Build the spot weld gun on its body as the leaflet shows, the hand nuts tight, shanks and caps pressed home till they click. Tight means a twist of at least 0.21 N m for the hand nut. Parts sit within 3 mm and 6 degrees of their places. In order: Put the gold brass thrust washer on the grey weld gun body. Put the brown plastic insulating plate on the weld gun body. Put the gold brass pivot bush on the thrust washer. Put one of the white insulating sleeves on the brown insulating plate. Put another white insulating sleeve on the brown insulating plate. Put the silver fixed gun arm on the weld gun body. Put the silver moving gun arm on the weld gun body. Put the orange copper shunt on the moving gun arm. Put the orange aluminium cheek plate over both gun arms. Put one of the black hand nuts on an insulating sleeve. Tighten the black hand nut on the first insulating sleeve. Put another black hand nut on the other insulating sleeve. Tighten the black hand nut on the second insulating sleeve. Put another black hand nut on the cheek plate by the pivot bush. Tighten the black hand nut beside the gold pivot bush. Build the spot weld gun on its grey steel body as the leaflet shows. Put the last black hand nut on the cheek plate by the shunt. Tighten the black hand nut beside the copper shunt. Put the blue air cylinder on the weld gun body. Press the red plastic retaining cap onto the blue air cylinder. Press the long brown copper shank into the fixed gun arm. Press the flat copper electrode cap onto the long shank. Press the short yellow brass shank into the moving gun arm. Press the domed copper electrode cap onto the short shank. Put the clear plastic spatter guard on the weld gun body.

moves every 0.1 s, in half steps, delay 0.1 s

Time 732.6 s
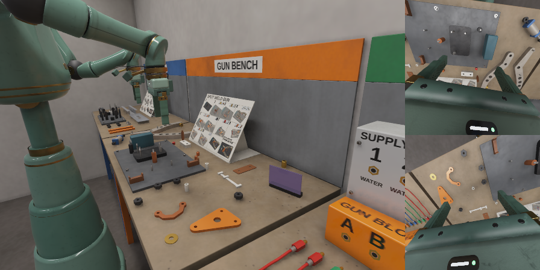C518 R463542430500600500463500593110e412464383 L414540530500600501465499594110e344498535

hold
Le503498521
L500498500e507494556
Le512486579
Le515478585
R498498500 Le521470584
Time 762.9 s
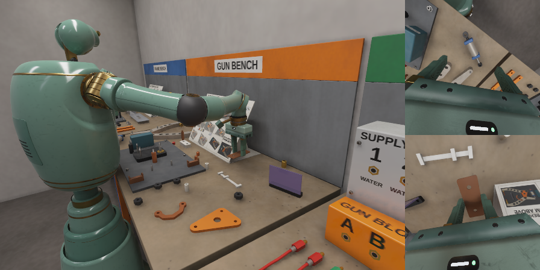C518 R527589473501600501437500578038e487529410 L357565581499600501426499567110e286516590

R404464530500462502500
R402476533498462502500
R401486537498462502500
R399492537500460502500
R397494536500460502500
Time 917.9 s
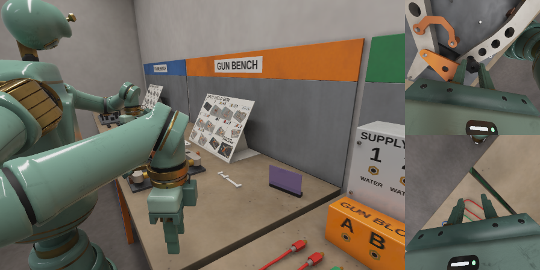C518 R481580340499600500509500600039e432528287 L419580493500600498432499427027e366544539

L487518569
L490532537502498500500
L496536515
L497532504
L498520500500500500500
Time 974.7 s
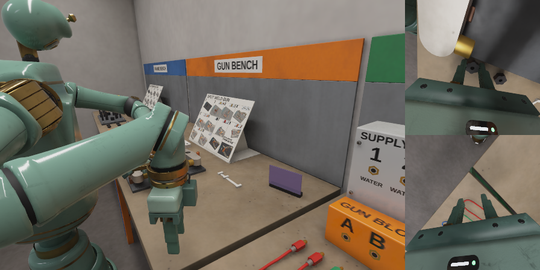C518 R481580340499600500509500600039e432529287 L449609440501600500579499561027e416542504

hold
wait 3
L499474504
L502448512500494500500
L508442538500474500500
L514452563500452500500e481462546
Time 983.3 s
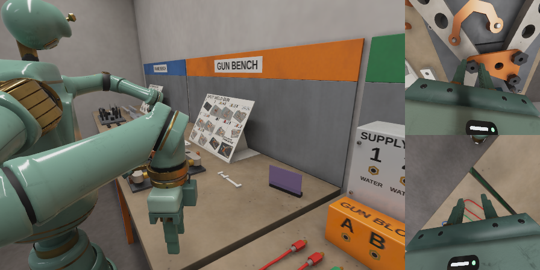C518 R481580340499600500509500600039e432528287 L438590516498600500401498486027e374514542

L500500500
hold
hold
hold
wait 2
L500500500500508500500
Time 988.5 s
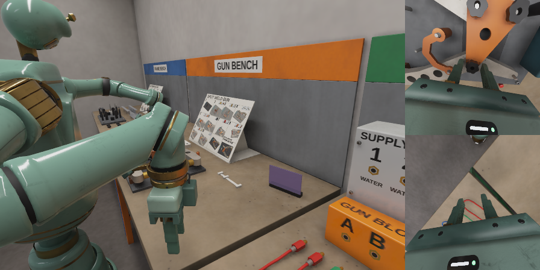C518 R481580340499600500509500600039e432528287 L437591516499600502443498582039e373519542

L500500498500378500500
L498498498500380498500
L498498500500388498500
L498498500500430500500
L500500500500474500500
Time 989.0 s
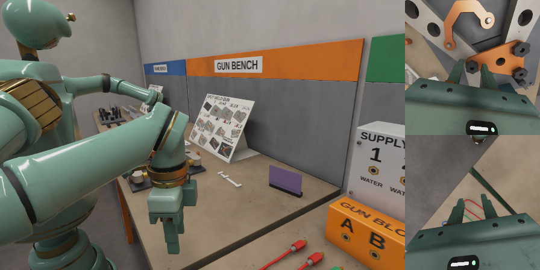C518 R481580340499600500509500600039e432528287 L438591516499600501400499497039e373516542

hold
hold
L500498500500552500460
L500498500500600500500
L500498500500620500500
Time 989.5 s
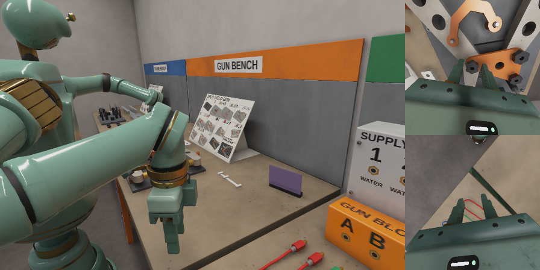C518 R481580340499600500509500600039e432528287 L438591516499600501401498511028e373517542

L500498500500622502500
L500498500500620502500
L500498500500620500500
L500498500500622500500e498510500
L500498500500620502500
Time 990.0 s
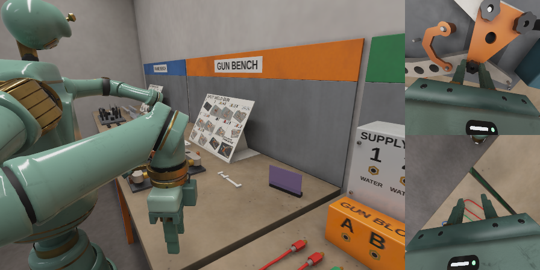C518 R481580340499600500509500600039e432528287 L437591516500600502467498594028e372521542

L500498500500620502500
L500498500500622500500
L500500498500622500500
L500500498500620500500
L498498498500620500500
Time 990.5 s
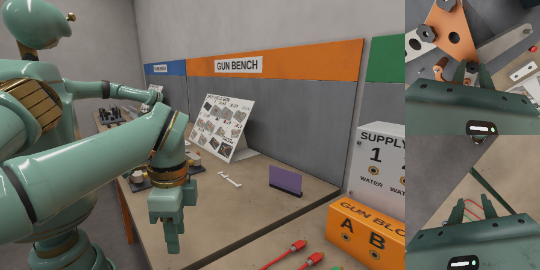C518 R481580340499600500509500600039e432528287 L438591517501600502563498578028e371524542

L498498498500620502500
L498498498500620502500
L498498498500622502500
L499498496500622502500
L499498496500622502500
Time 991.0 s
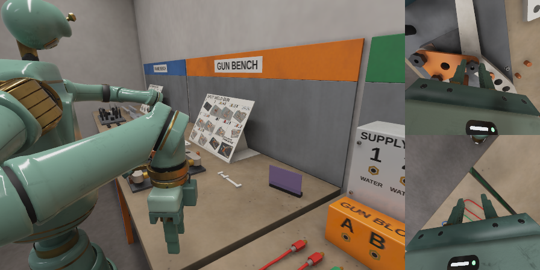C518 R481580340499600500509500600039e432528287 L439591517501600500594499467028e371530542

L499498496500620502500
L498498498500620502500
L496498497500620502500
L496498497500622502500
L496498499500622502500e500508498
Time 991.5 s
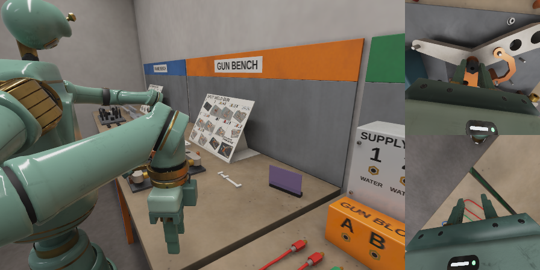C518 R481580340499600500509500600039e432528287 L439591516500600499511499401028e370534541

L496498499500604502515
L498498500500520500511
L498498500500432500500
L498498500500388500500
L500500500500378500500
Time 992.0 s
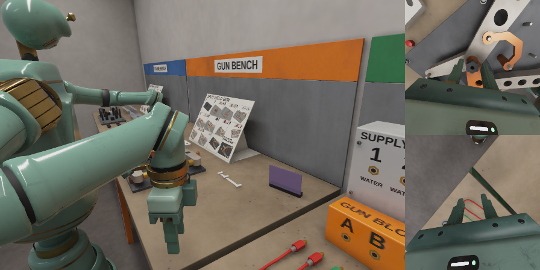C518 R481580340499600500509500600039e432528287 L438591516500600499492499400039e370533541

L500500500500378500500
L498500500500380500500
L498500500500380500500
L500498500500378500500
L500498500500378500500
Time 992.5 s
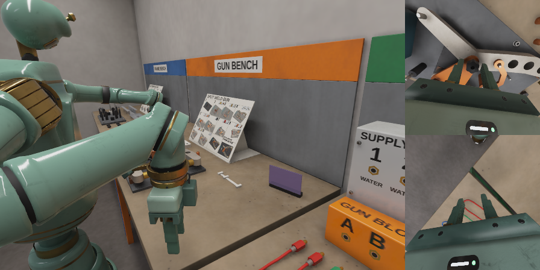C518 R481580340499600500509500600039e432528287 L438591516501600500587499450039e371529542

L500500500500380500500
L498500500500380500500
L500500500500380500500
L500500500500380500500
L500500498500380500500
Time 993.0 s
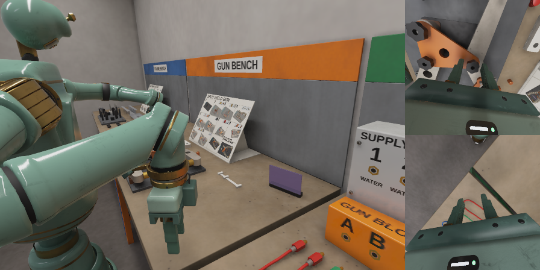C518 R481580340499600500509500600039e432528287 L438591517501600501583499556039e371525542

L498498498500378500500
L498498500500378500500
L500498502502380500500e502476502
L500500500500380500500
L500498500500380498500
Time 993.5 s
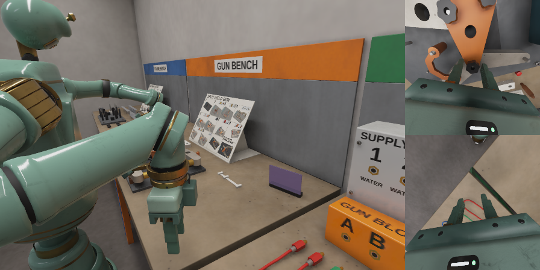C518 R481580340499600500509500600039e432528287 L438591517499600502484498599039e373521542

L498498500500380498500
L500498500500380500500
L500500500500380500500
L500500498500380500500
L498500498500388498500
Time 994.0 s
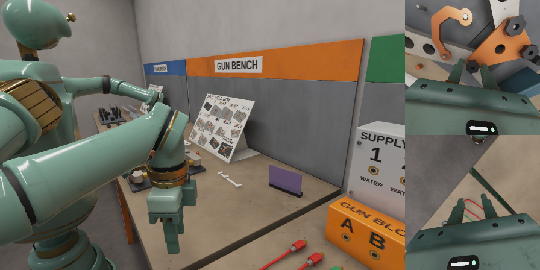C518 R481580340499600500509500600039e432528287 L438591516498600501404498529039e374516542

L498500500500428498500
hold
L500500500500496500500
hold
hold
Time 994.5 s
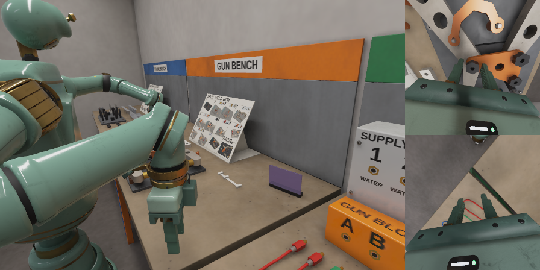C518 R481580340499600500509500600039e432528287 L438591516499600501401499486039e374515542

L498500500500550500460
L498500500500600502500
L500498500500620502500
L500498502500622500500
L500498500500622500500
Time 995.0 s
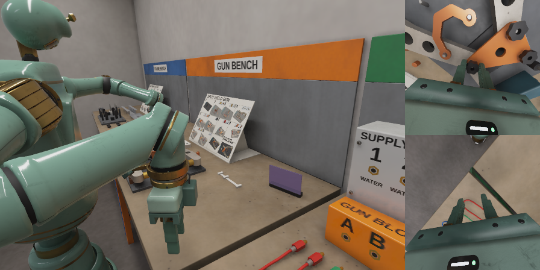C518 R481580340499600500509500600039e432528287 L437591516499600501422498562027e373519542

L500498500500620500500
L500498500500620500500
L500498500500622502500
L500498500500622502500e502508498
L500498498500620500500
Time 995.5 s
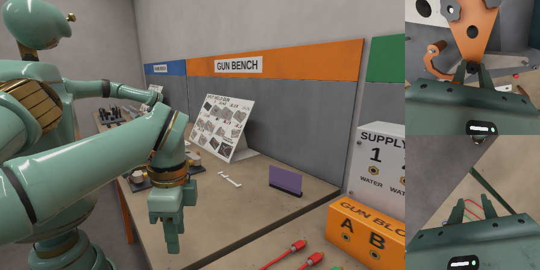C518 R481580340499600500509500600039e432528287 L438591517500600502522498597027e372523542

L500498498500620500500
L500498498500620502500
L500498498500622502500
L500498498500622502500
L501496496498620500500
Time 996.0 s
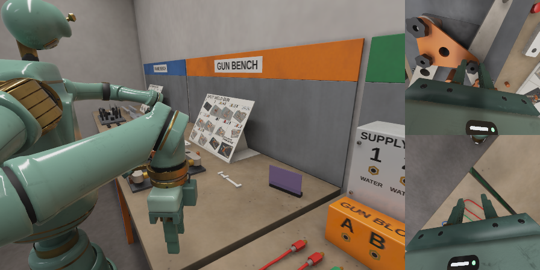C518 R481580340499600500509500600039e432528287 L438591517501600501598499522027e371527542

L499496496498620502500
L499496496500622502500
L498496498500622500500
L498496498500620500500
L498496498500620500500
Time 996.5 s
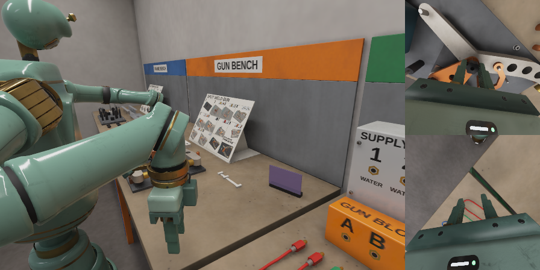C518 R481580340499600500509500600039e432528287 L439591516501600500562499422027e371532541

L498496498500622502500
L498496498500622502500
L498496498500620500500
L498496500498604500514
L498496500500522500513
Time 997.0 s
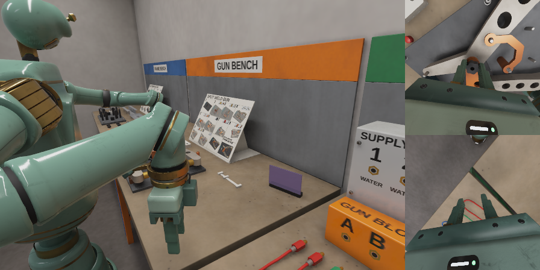C518 R481580340499600500509500600039e432528287 L438591516499600500468499405027e370535541

L498498500500432500500
L498500498500388500500
L500500500500378500500
L500500500500378500500
L498500500500378500500e501478504
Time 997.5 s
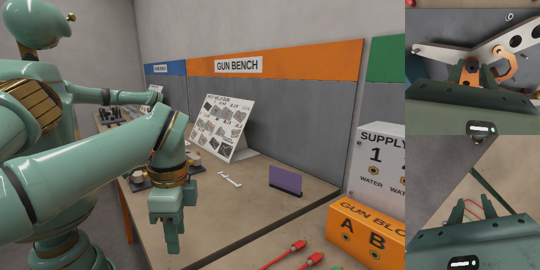C518 R481580340499600500509500600039e432528287 L439591516500600499547499411040e371532541

L498498500500380498500
L500498500500380498500
L500500500500380500500
L498500500500378500500
L498500500500380500500
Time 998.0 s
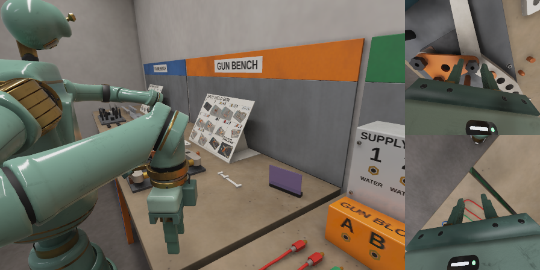C518 R481580340499600500509500600039e432528287 L438591516501600500600499504040e371528542

L498500500500380500500
L500498500500380500500
L500498500500380500500
L500498500500378500500
L500500500500378500500
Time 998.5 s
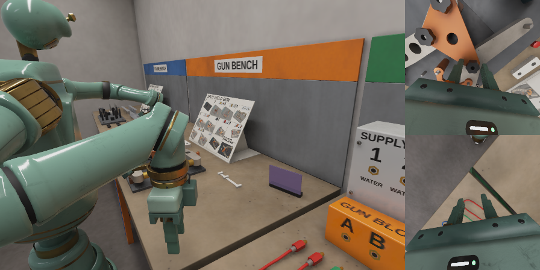C518 R481580340499600500509500600039e432528287 L438591517500600502539498592040e372524542

L500498500500380498500
L500498500500380498500
L500500500500380500500e504478501
L500500500500380500500
L500500500500380500500
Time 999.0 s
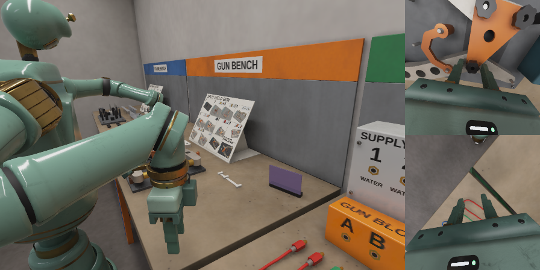C518 R481580340499600500509500600039e432528287 L438591516499600502434498575040e373519542

L498500498500380500500
L498500500500380500500
L498498500500386498500
L498498500500428498500
L500498500500474500500
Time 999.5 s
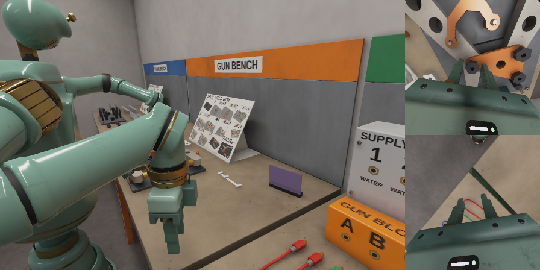C518 R481580340499600500509500600039e432528287 L438591516499600501400499490040e374516542

hold
hold
L498500498500552500460
L498500498500600500500
L500498500500620500500
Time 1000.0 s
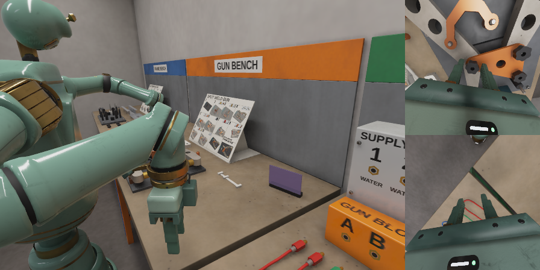C518 R481580340499600500509500600039e432528287 L438592516498600501402498522028e374517542

L500498500500622500500
L500498500500620500500
L500498500500620502500
L500498500500622502500
L502498500500622502500
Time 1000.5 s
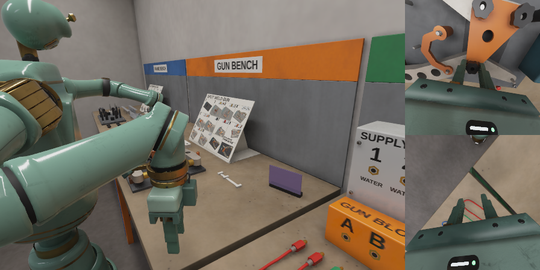C518 R481580340499600500509500600039e432528287 L437592516500600502478498597028e372522542

L502498500500620500500
L502498498500620500500
L502496498500622500500e498508500
L500496498500622500500
L500496498500620500500
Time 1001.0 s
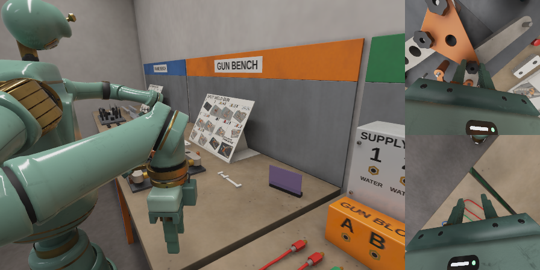C518 R481580340499600500509500600039e432528287 L438592517501600502571498570028e372525542

L500496498500620502500
L500496498500620502500
L500496498498620502500
L500496498498622502500
L498496498500622500500
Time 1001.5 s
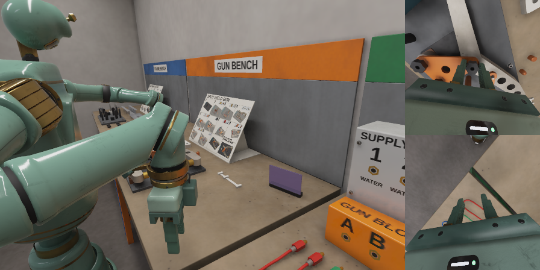C518 R481580340499600500509500600039e432528287 L439592517501600500594499467028e371529542

L498496498500620500500
L498496498500620500500
L498496498500622502500
L498496498500622502500
L498496500500620500500
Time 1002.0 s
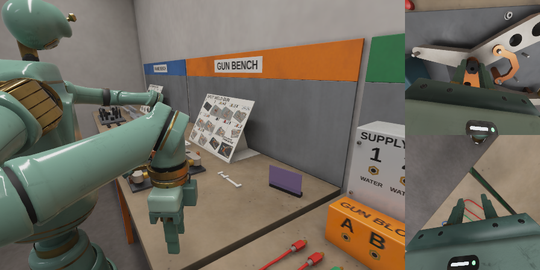C518 R481580340499600500509500600039e432528287 L439592516500600499510499401028e370534541

L498496500500604500515
L496496499500522500512
L496498499500432500500
L498500500500386500500
L500500500500378500500
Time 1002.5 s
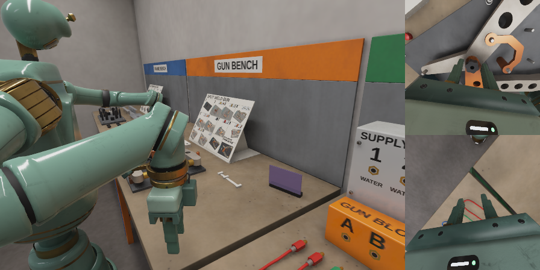C518 R481580340499600500509500600039e432528287 L438591516500600499503499400040e370534541

L500500500500378500500e503476505
L500500500500380500500
L500498500500380500500
L498498500500380500500
L498500500500378498500
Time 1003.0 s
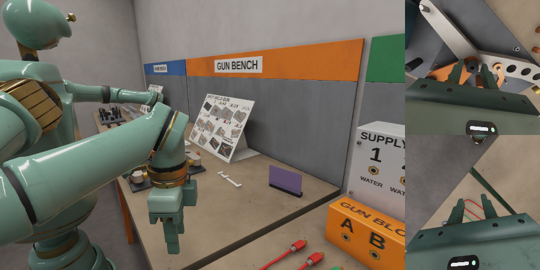C518 R481580340499600500509500600039e432528287 L439591516501600500592499460040e371529542

L498500500502380500500
L500498500500380500500
L500498500500380500500
L500500500500378500500
L500500500500378500500
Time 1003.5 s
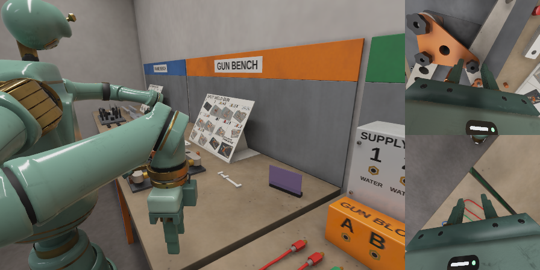C518 R481580340499600500509500600039e432528287 L438592517501600501576499565040e372525542

L500498500500380498500
L498500500500380498500
L498500500500380500500
L500498500500380500500
L500498500500380500500
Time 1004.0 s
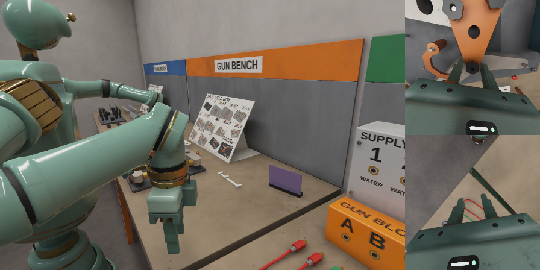C518 R481580340499600500509500600039e432528287 L438592516500600502474498596040e372522542

L498498500500380500500
L498498500500378498500
L500498500500380498500e504478499
L500500500500380500500
L500500500500388500500
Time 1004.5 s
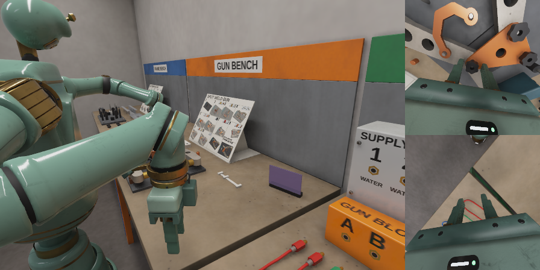C518 R481580340499600500509500600039e432528287 L438591516499600501404498529040e373518542

L498500500500430498500
L498500500500474498500
L498498500500496500500
hold
hold
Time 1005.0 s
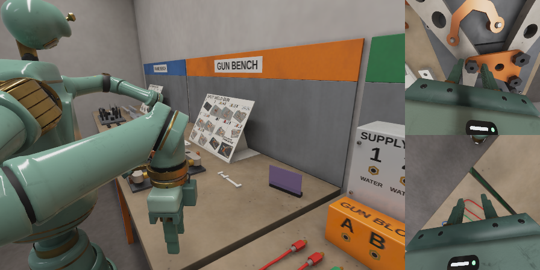C518 R481580340499600500509500600039e432528287 L437592516498600501401498486040e374515542

L500500500500550500460
L500500500500598500500
L500498500500618500500
L498498500500620502500
L498498500500618502500
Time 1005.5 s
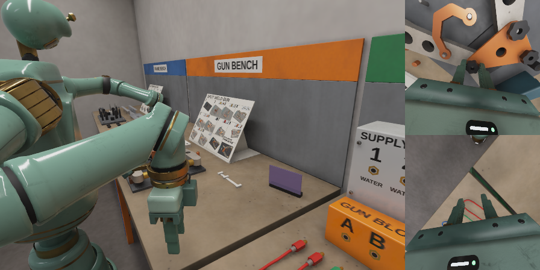C518 R481580340499600500509500600039e432528287 L438592516499600501421498561028e373519542

L500498500500618502500
L500498500500620500500
L500498500500620500500
L500498500500620500500
L500498500500618500500
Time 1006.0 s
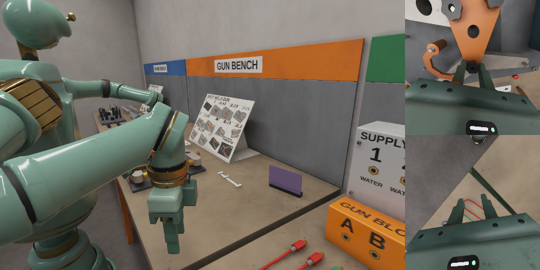C518 R481580340499600500509500600039e432528287 L438592517500600502520498598028e372524542

L500498500500618502500
L498498500500620502500
L498498500500620500500
L500498500500620500500e498508500
L500498500500618502500
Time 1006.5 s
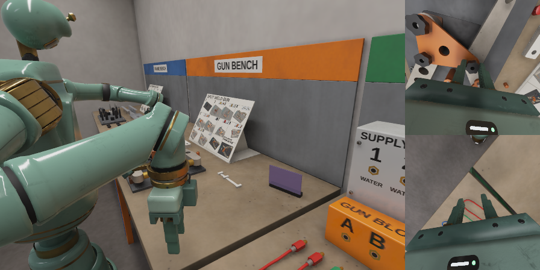C518 R481580340499600500509500600039e432528287 L438592517501600501597498526028e371527542

L500498500500618502500
L500498500500618502500
L500498500500620500500
L500498500500620500500
L498498500500620500500
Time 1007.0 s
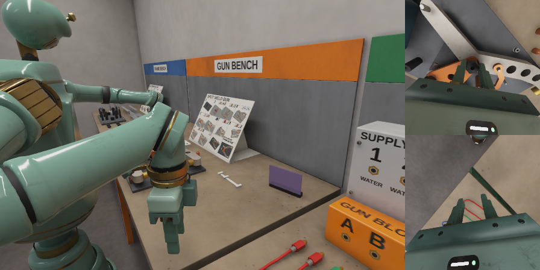C518 R481580340499600500509500600039e432528287 L439592516501600499566499425028e370531541

L500498500500620500500
L500498500500616500500
L500498500500600500500
L500498500500582500500
L500498500500566502500
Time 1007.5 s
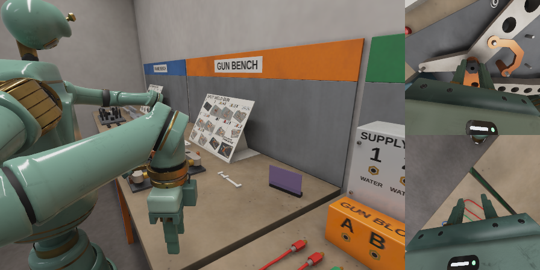C518 R481580340499600500509500600039e432528287 L438592516500600499476499403028e370535541

L500498500500550502500
L500498500500528500500
hold
hold
L500498500500520500500
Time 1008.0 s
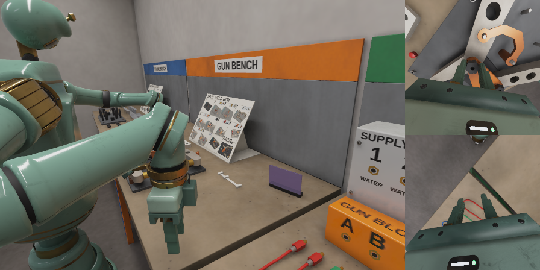C518 R481580340499600500509500600039e432528287 L438592516499600499454499411028e370536540

L498498500500538500500
L498498500500544500500
L498498500500542500500
L500498500500528500500
hold
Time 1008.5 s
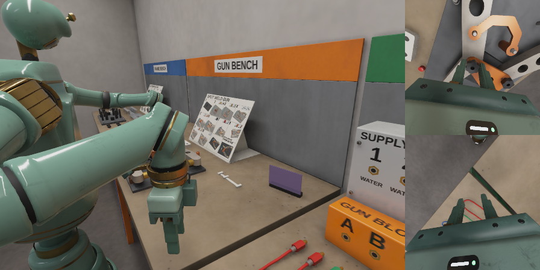C518 R481580340499600500509500600039e432528287 L438592516499600500429499430029e370537540

hold
L500498500500502500514
L500498500500502500510
hold
hold
